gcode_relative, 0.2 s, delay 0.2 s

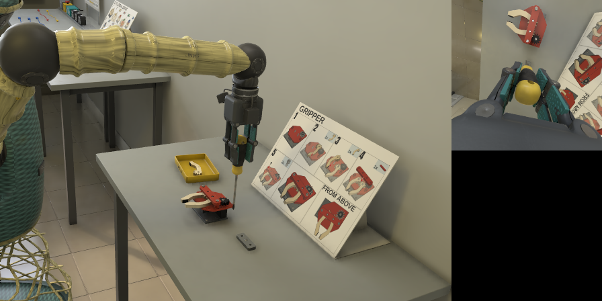R 767 -272 236, -1 -3 -100, 91 41 -2, 30. Base. Camera 626 -1440 769, 8 91 -41, 100 -6 7

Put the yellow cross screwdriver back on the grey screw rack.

G91 G1 X13.2 Y-16.8 Z-19.3 A-0.9 B-0.6 C-9.5 S0.0
